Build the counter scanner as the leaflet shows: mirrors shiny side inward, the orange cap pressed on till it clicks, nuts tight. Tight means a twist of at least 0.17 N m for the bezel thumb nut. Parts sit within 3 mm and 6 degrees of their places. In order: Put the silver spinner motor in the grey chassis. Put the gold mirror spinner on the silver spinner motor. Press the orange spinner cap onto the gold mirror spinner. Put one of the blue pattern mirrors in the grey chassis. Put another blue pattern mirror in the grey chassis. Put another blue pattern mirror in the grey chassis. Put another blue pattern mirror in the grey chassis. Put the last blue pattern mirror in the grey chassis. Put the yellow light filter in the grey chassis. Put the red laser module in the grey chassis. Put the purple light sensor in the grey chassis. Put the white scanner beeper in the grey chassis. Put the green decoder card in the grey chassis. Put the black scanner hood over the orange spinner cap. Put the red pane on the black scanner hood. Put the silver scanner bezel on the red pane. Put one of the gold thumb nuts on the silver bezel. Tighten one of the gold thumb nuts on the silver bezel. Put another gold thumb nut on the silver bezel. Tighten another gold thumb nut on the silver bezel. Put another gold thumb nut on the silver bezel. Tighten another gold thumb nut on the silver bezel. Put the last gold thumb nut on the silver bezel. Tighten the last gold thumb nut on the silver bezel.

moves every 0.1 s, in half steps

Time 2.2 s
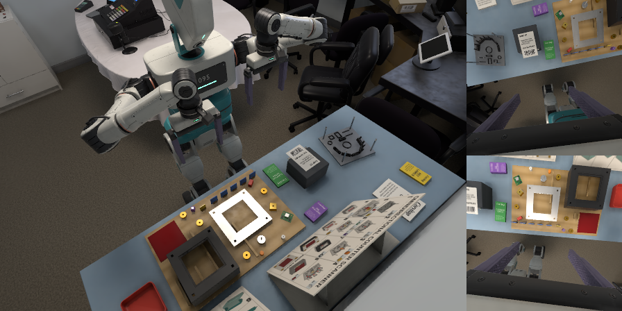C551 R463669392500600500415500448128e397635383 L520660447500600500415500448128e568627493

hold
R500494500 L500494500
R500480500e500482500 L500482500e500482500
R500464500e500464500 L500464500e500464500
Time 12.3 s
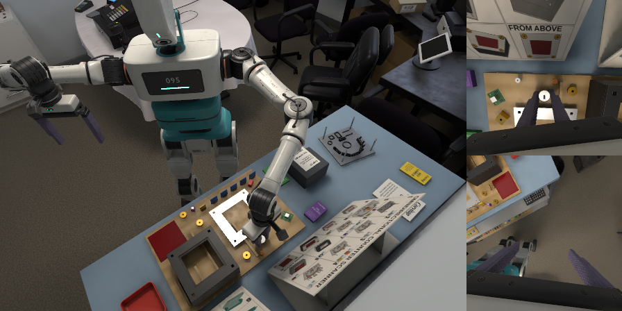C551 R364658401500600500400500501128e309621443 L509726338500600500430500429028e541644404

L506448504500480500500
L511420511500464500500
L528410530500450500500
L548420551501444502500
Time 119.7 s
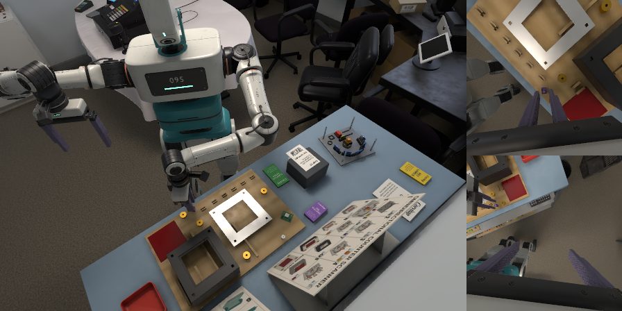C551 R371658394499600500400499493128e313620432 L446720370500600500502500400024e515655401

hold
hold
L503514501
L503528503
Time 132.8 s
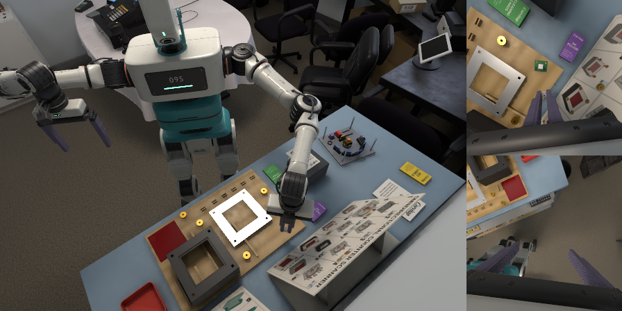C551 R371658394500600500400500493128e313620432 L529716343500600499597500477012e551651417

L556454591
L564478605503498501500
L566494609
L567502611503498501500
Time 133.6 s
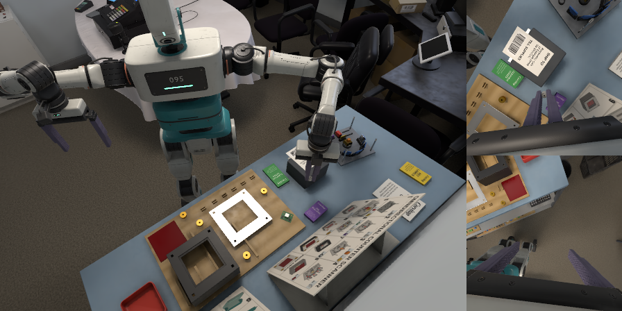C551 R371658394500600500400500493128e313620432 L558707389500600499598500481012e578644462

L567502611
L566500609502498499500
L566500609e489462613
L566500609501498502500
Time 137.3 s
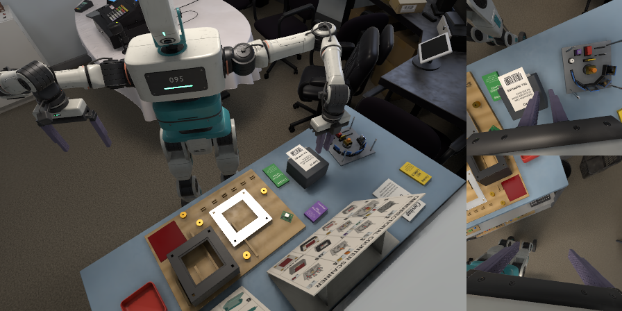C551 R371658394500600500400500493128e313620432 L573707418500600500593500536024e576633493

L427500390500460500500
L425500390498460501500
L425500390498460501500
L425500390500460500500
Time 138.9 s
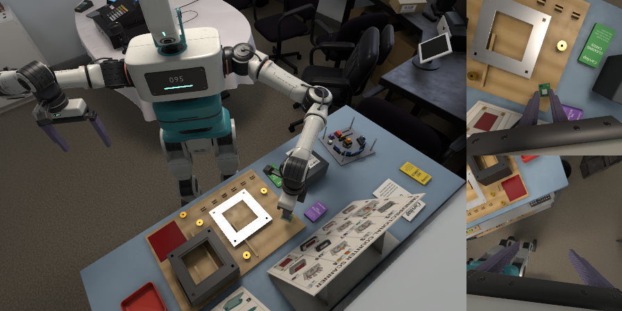C551 R371658394500600500400500493128e313620432 L534722360500600500545500589024e562655429

L499520503500502500500
L499524503
L501520502
L500512500
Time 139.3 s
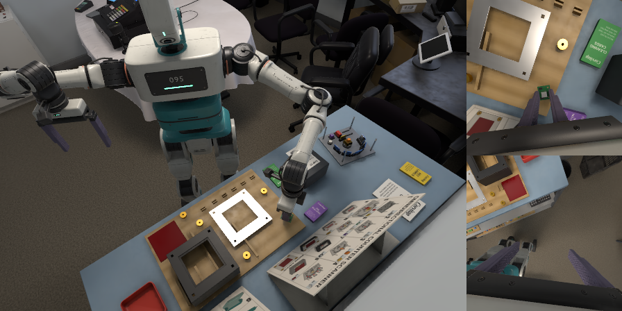C551 R371658394500600500400500493128e313620432 L534727360500600500546500589024e562657430

hold
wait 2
L500500500500500500476
hold
hold
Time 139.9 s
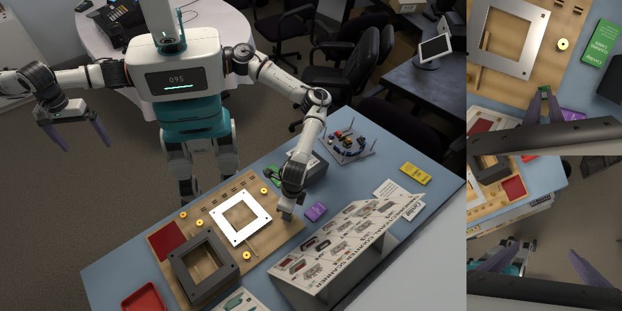C551 R371658394500600500400500493128e313620432 L533727360500600500546500589013e561657430

hold
hold
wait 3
L500490500500504500500
L501474502500510500500
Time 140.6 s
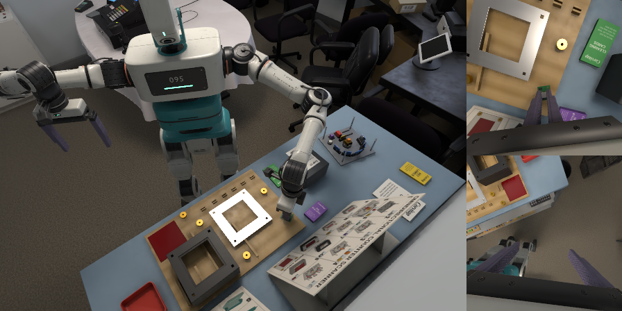C551 R371658394500600500400500493128e313620432 L534726360500600500548500588013e561656430

L505450507500522500500
L513430514500538500500
L523426529500550500500
L539436546500556500500
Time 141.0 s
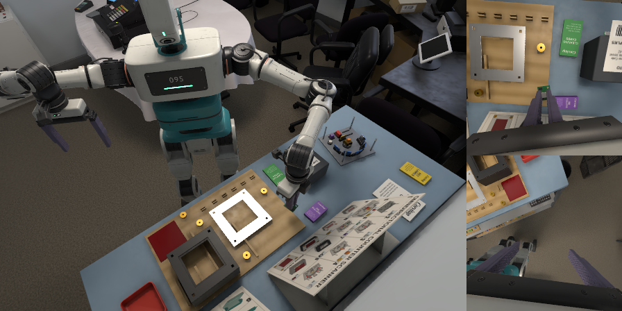C551 R371658394500600500400500493128e313620432 L537711365500600499572500569013e565651433

L554456566501558502500
L569480586503558501500
L577494594502558499500
L579498595502558499500
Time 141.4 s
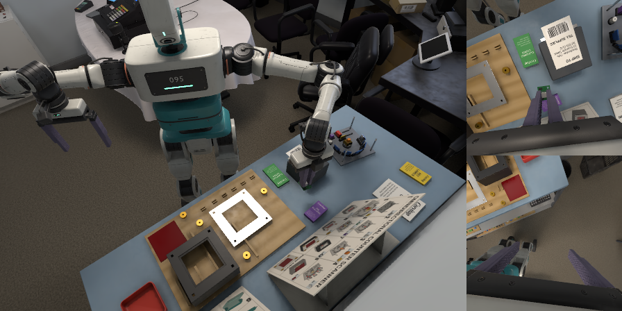C551 R371658394500600500400500493128e313620432 L551707381500600499593500537013e575646452

L578500597503556501500
L578502597503556501500
L578500597500556500500
L580500596500558500500
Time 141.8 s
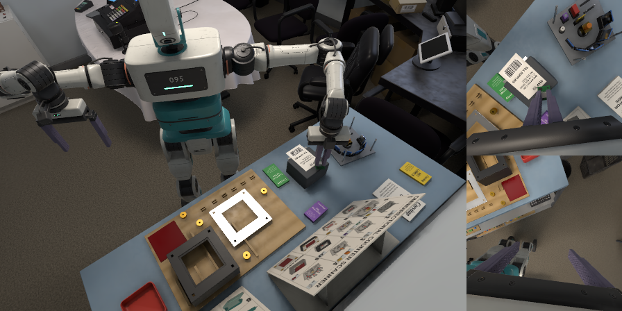C551 R371658394500600500400500493128e313620432 L570707405500600499599500489013e579639477

L580500596502558499500
L579500595502556499500e484472589
L577500595500556500500
L580500596500558500500
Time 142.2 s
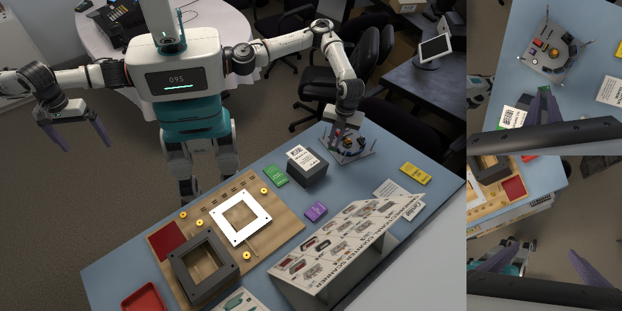C551 R371658394500600500400500493128e313620432 L587707426500600499586500449013e575632498

L581500598502558499500
L580500596502558499500
L577506594502558499500
L572512587500558500500e480500539
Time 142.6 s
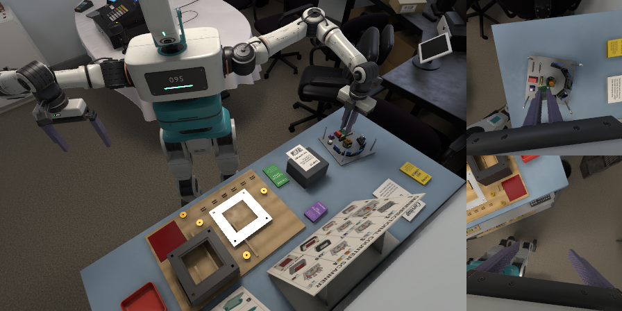C551 R371658394500600500400500493128e313620432 L604708447499600500556500417013e569627511

L562532576499550498500
L548558558501534497500
L532566539501520497500
L514558518
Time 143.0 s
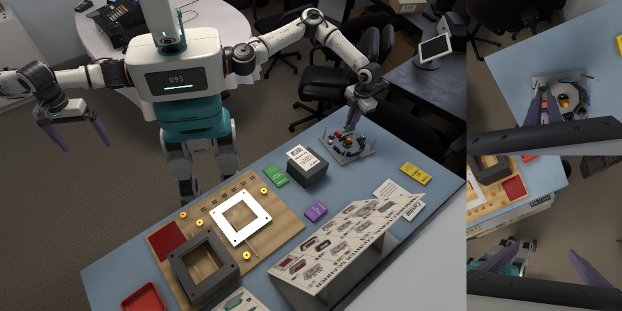C551 R371658394500600500400500493128e313620432 L614720458500600499536500407013e568629514

L504536505
L500514500
L500504500
hold
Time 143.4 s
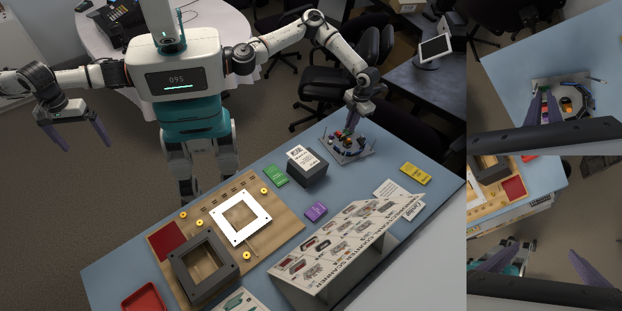C551 R371658394500600500400500493128e313620432 L614723458500600499536499407013e568629513

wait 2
L499502498
L499504498500498500500
L500506500
L498508501
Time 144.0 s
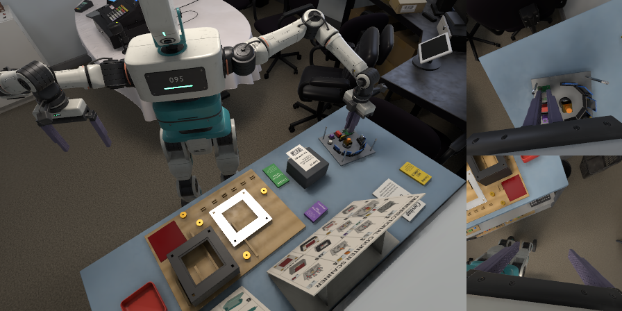C551 R371658394500600500400500493128e313620432 L614724458500600500537500407013e569629512

L500508500
L500508500
L500508500
L500506500
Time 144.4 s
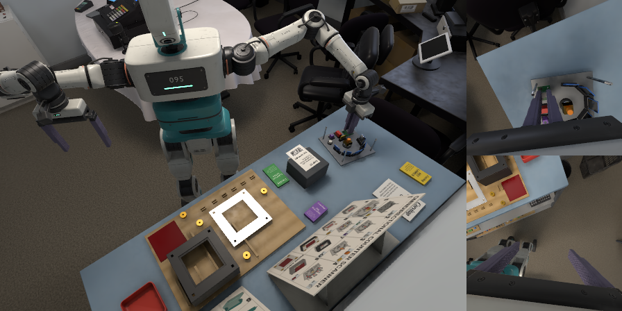C551 R371658394500600500400500493128e313620432 L614726458500600499537499407013e569630512

hold
hold
L500502500502500499534
hold
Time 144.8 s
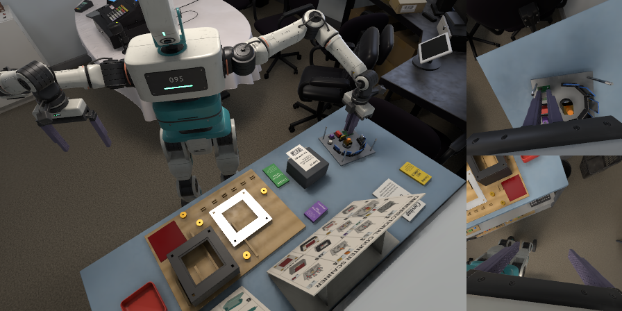C551 R371658394500600500400500493128e313620432 L614726458501600500537500407013e569629512

hold
hold
hold
hold
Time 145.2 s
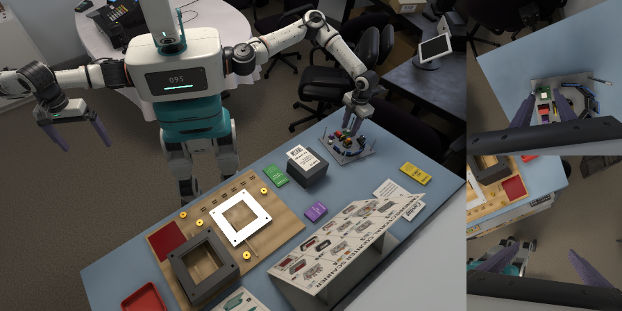C551 R371658394500600500400500493128e313620432 L614726458501600500537500407047e569630512

L500488500
L500468500e494500511
L501440502e490496517
L500414500e488490518
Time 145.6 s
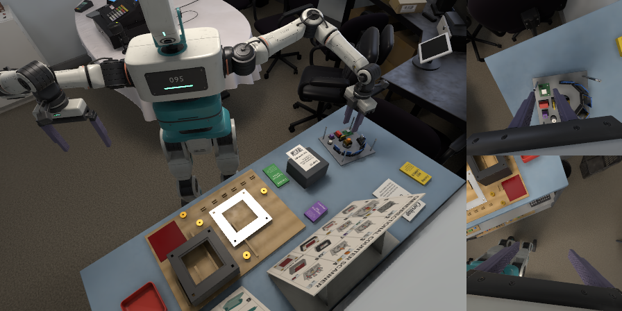C551 R371658394500600500400500493128e313620432 L614716458501600500537500407047e568629514

L500412500
L500432500501500502500
L500460500
L500484500
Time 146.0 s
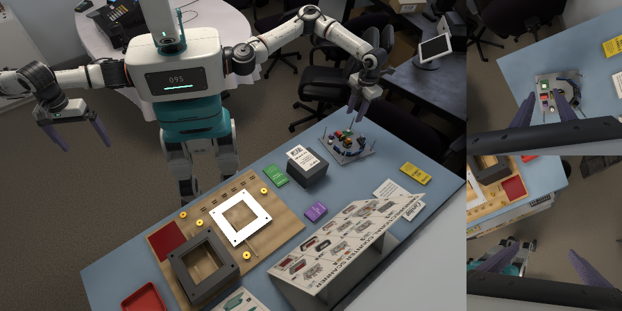C551 R371658394500600500400500493128e313620432 L614704458500600500537500407047e566626516

hold
hold
B500500499
B500500489
B500500472
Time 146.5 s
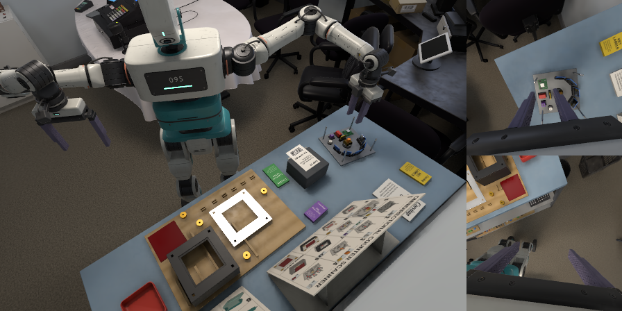C551 R369658396499600500400499495128e313620433 L613704455500600500535500406047e567626514

R498500501 L498500496 B500500456
B500500450
B500500455
B500500468
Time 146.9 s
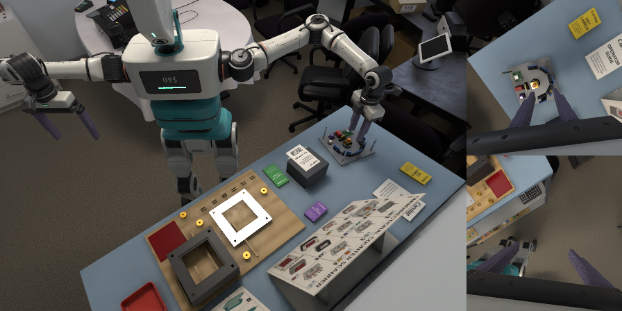C551 R358658407500600500400500509128e307620451 L607704430500600500521500402047e570626496

hold
R502500499 L502500504
hold
hold
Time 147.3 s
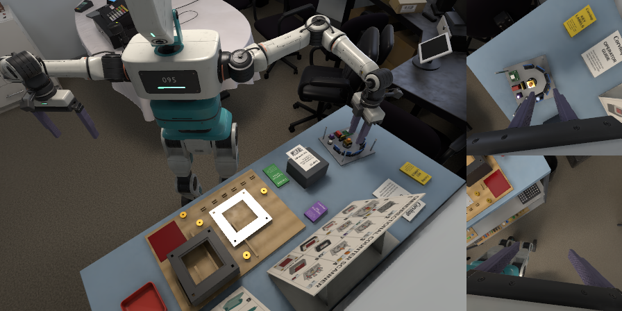C551 R357658407500600500400500510128e307620454 L607704429500600500520500402047e570626494

hold
L484500487500492500500
L462498473500484500500
L438498450500474500500
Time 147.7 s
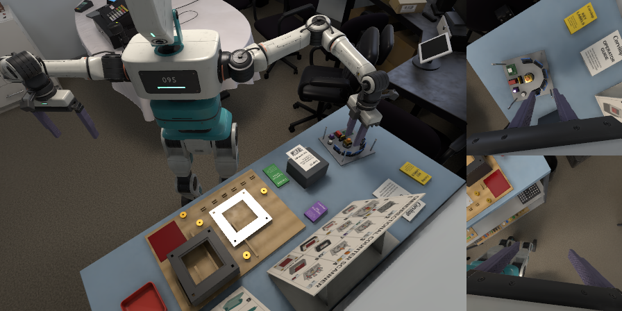C551 R357658407500600500400500510128e307620454 L601703425500600500529500404047e570626493

L417498437500466500500
L406498427500460500500
L401498425500458500500e516512452
L400496423499458503500e518520440
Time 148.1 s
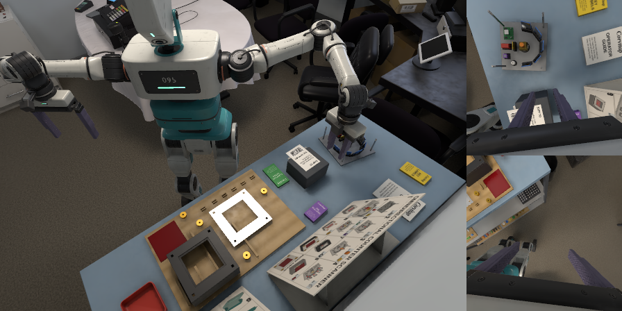C551 R357658407499600500400499510128e307620454 L581703409501600501555500417047e573627485

L401496425499456503500e518526434
L401498425500456500500
L400498423500458500500
L400498423498458501500
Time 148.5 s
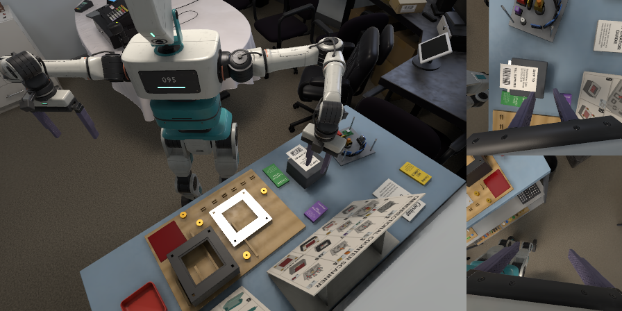C551 R357658407499600500400500510128e307620454 L559702392500600501579500439047e576633467

L401498425498456501500
L403496424498456501500
L402496422501456502500
L400498423500458500500
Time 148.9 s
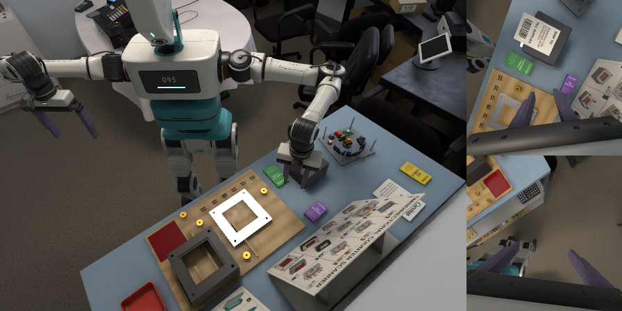C551 R357658407499600500400499510128e307620454 L537701375500600501595500468047e574642444

L401498425498458501500
L401496425498456501500e445524395
L400496423498456501500e435516397
L400498423497458499500e426512403
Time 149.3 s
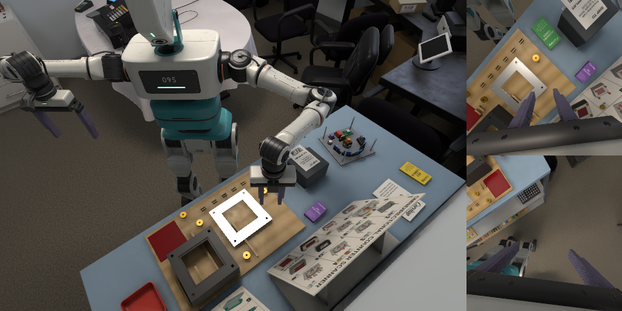C551 R357658407499600500400499510128e307620454 L518701360500600501600500496047e561648420

L401498425498458501500
L401498425500458500500
L402498422498458501500
L402498422497456499500
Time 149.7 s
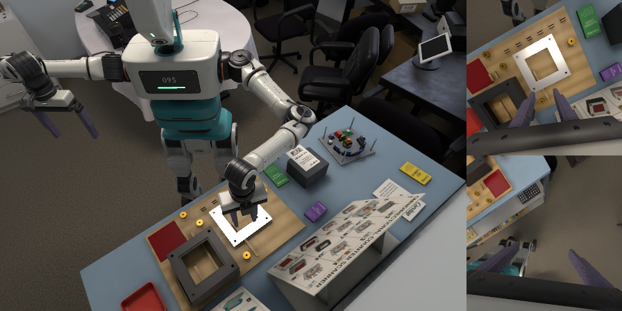C551 R357658407499600500400499510128e307620454 L493700342500600501595500532047e541649401

L403504426497456499500
L413522433498462501500
L428542444498468501500
L457550464496480500500
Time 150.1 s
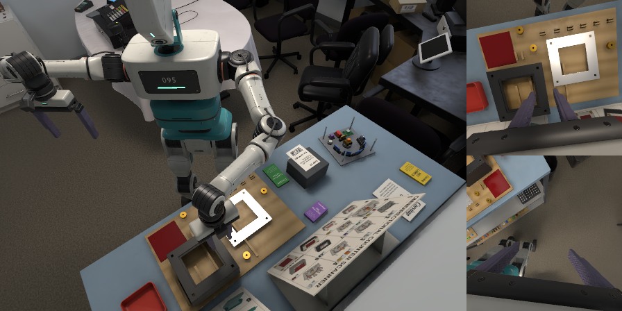C551 R357658407499600500400499510128e307620454 L475706329500600501583499556047e518649390

L483546481
L499528494
hold
hold
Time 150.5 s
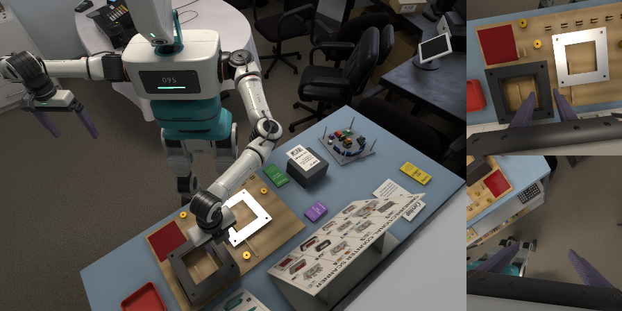C551 R357658407500600500400500510128e307620454 L474711327500600500582500557047e515651390

hold
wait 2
L502502499
hold
hold
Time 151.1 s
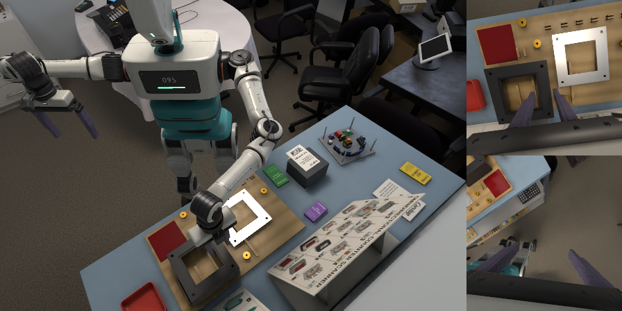C551 R357658407500600500400500510128e307620454 L475711327500600499582500557047e516651390

hold
L499516503
L500530504
L500536504
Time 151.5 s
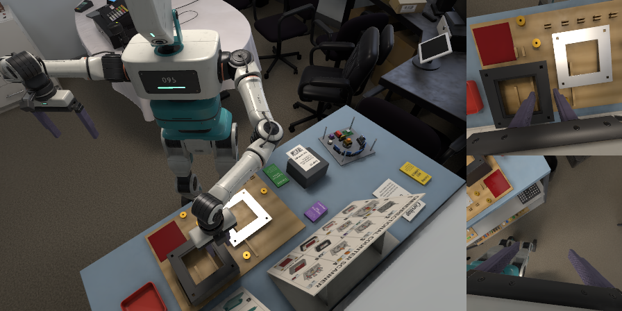C551 R357658407500600500400500510128e307620454 L475715328500600499582500557047e516653390

L501532502
L500518500
hold
L498500501
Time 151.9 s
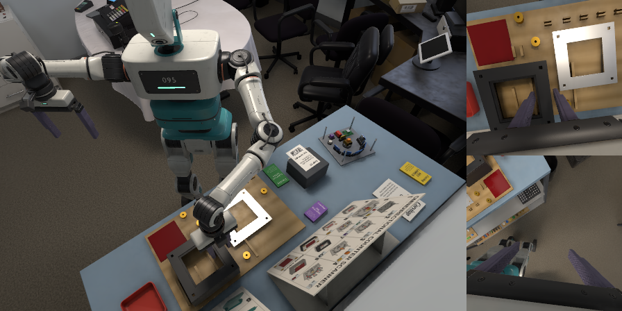C551 R357658407500600500400500510128e307620454 L475718328500600500582500557047e516655391

hold
L500500500503500501475
hold
L500500500500500500500
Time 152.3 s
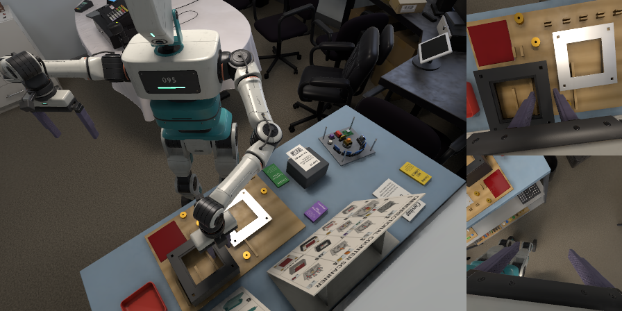C551 R357658407500600500400500510128e307620454 L475718328500600501582500557047e515655391

L500500500
hold
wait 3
L500496500
L500480500
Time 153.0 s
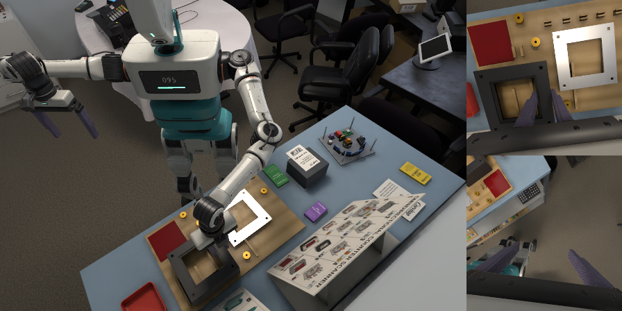C551 R357658407500600500400500510128e307620454 L475718328500600500582500557035e516655391

L500456500
L499420498
L502394499
L510384509
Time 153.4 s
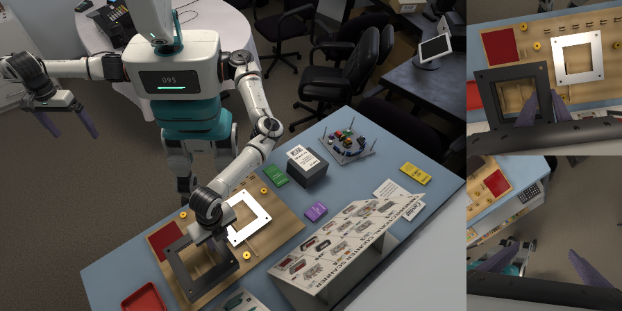C551 R357658407500600500400500510128e307620454 L475703328500600500582500557035e516647390

L527394523500502500500
L561430546498504501500e584462523
L588472569501506502500e621474544
Re500500500 L602494583503506501500e628480561
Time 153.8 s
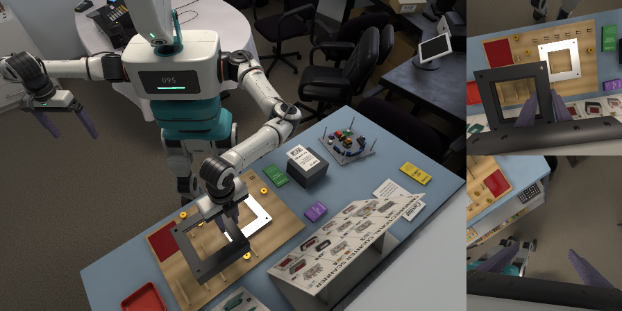C551 R357658407500600500400500510128e306620454 L487687337500600499584500554035e532639395

L603500584503504501500e617490572
L603502584503504501500e605500579
L602502583503504501500e596504588
L602500583503504501500
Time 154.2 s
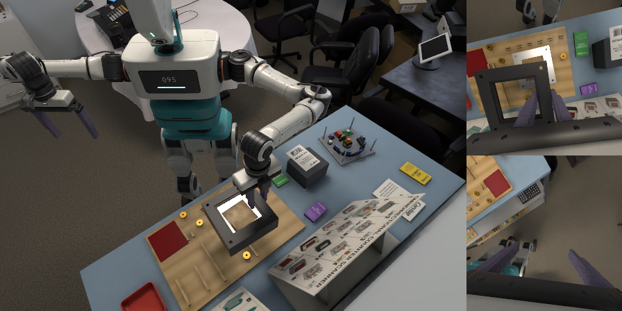C551 R357658407500600500400500510128e306620454 L509687355500600499586500551035e556638412

L602500583503504501500
L602500583503504501500
L603500584500504500500
L602500583500504500500
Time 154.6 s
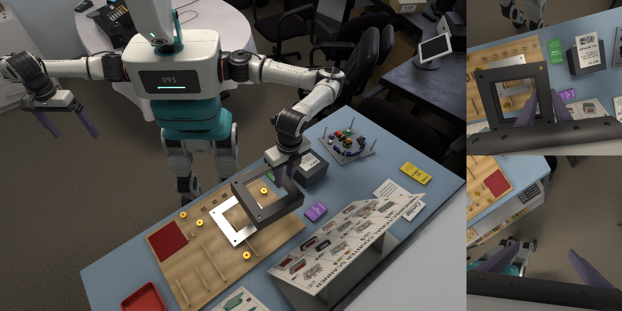C551 R357658407500600500400500510128e306620454 L532687373500600500587500549035e571638435

L602500583503504501500
L602500583503504501500
L602500583500504500500
L602498581500504500500
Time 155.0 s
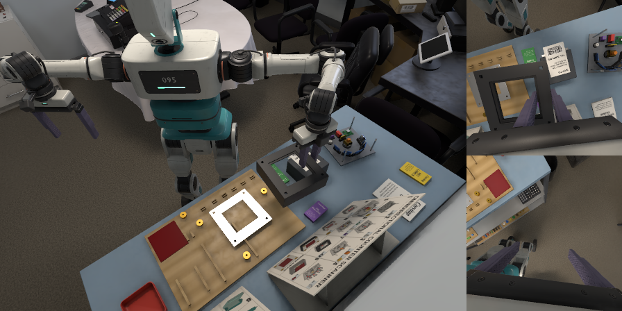C551 R357658407500600500400500510128e306620454 L554687392500600500589500545035e577637461

L602498581500504500500
L602498581500504500500e490500595
L602498581500504500500
L602500581
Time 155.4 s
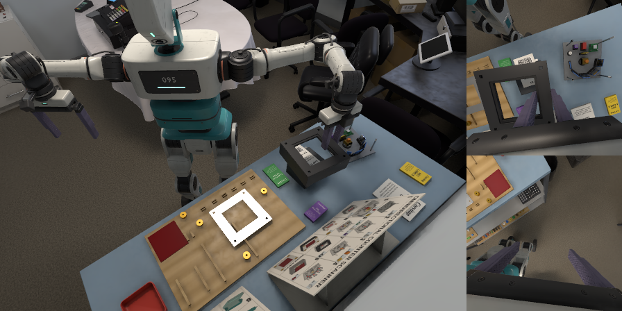C551 R357658407500600500400500510128e306620454 L574687407499600500591501542035e575636483

L602500583502504499500e480480565
L602498581e479474557
L602496581499504498500e482488545
L602498581499504498500
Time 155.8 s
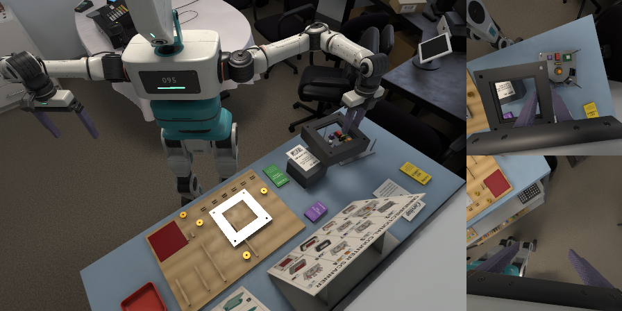C551 R357658407500600500400500510128e307620454 L596687425499600501592501540035e570633495

L602500581500504500500
L601506579500504500500
L594520573499504498500
L562558548e501518502
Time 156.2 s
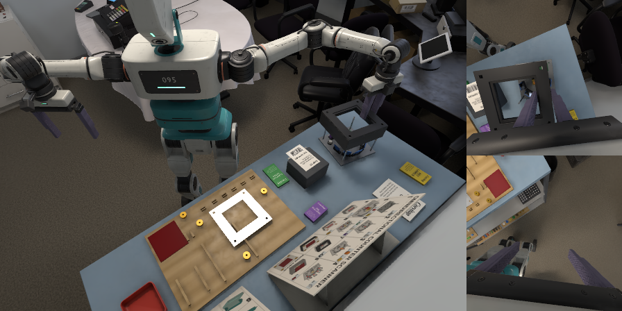C551 R357658407500600500400500510128e306620454 L621689445499600500593501536035e569632498

L526590520e500528504
L507584501e501526502
L499556498
L497526499
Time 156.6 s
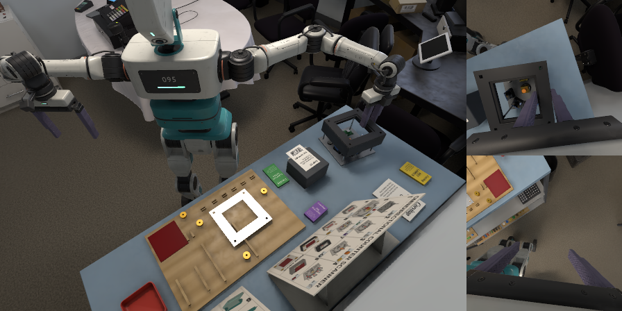C551 R357658407500600500400500510128e306620454 L624705448500600500593500536035e569637499

L497508499
hold
hold
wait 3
L498496501
